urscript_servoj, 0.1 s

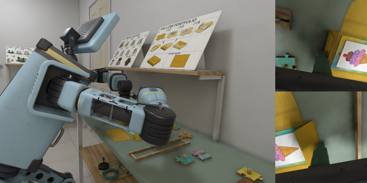R joints 103 53 -71 122 -100 98 -113, 439 -235 18, 0 0 -100, 0 -100 0, 0. L joints 128 13 -98 104 92 -81 90, 441 -9 31, 1 -1 -100, 0 -100 1, 0. Torso joints 305. Base. Camera -9 -869 355, 52 84 -15, 85 -53 3
servoj([1.7924, 0.9296, -1.2447, 2.1348, -1.7383, 1.7120, -1.9799]) # right
rq_move(255) # right
servoj([2.2307, 0.2286, -1.7095, 1.8083, 1.6037, -1.4214, 1.5752]) # left
rq_move(255) # left
set_torso([0.305])
set_base([0.000, 0.000, 0.0000])

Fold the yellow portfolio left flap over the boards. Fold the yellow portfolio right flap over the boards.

servoj([1.8065, 0.9234, -1.2328, 2.1333, -1.7185, 1.7249, -1.9743]) # right
servoj([2.2247, 0.2124, -1.7159, 1.7890, 1.6054, -1.4277, 1.5713]) # left
